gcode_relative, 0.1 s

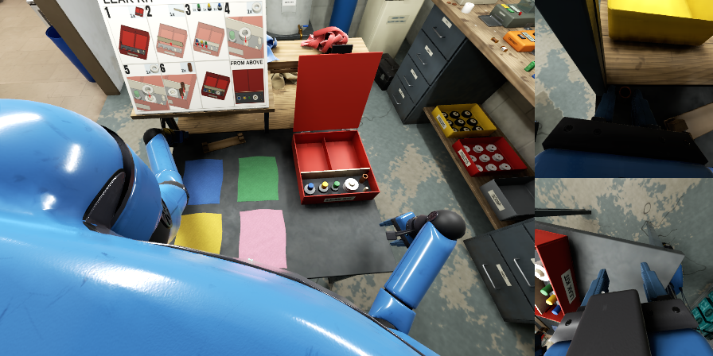R 464 -257 78, 13 16 -98, -63 -75 -21, 59. L 532 682 42, 67 24 -71, 34 -94 0, 30. Base. Head 26 60. Camera 90 29 825, 45 22 -87, 44 -90 0

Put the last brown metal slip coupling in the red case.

T2 G91 G1 X2.5 Y0.5 Z-1.2
